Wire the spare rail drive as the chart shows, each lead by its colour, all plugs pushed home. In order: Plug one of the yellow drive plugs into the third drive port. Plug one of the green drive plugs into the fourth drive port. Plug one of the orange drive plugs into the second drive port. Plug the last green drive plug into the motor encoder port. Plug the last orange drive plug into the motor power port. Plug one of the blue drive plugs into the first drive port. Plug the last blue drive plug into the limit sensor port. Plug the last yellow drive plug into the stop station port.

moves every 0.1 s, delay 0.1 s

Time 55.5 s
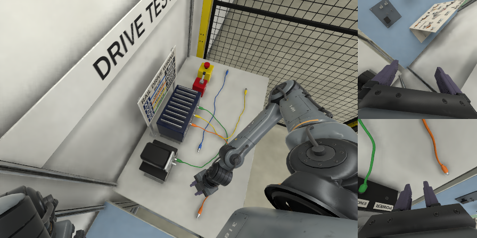C563 R519703257464590477554500416032e595612328 L433606223475589461408466482094e431503191 E454563

R516502461500472500500
R514502464500474499500e476515499
R511501474500480499500e477511500
R506501483500488500500e485508499
R504501492500494500500
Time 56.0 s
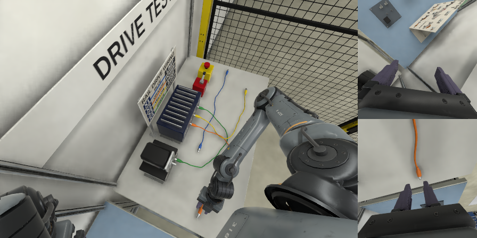C563 R526704238478591464586500449032e584619327 L433606223475589461408466482094e431503191 E454563

hold
hold
R500500500
hold
R499504499
R498511498
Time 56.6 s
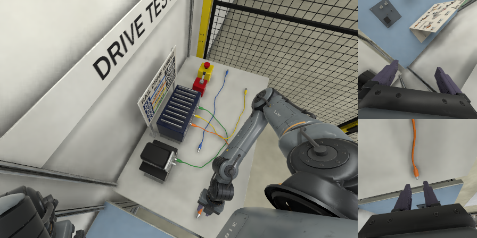C563 R527704237479591463587501452032e582620326 L433606223475589461408466482094e431503191 E454563

R497519496
R496527494
R497528494500501499500
R498522496
R499515499
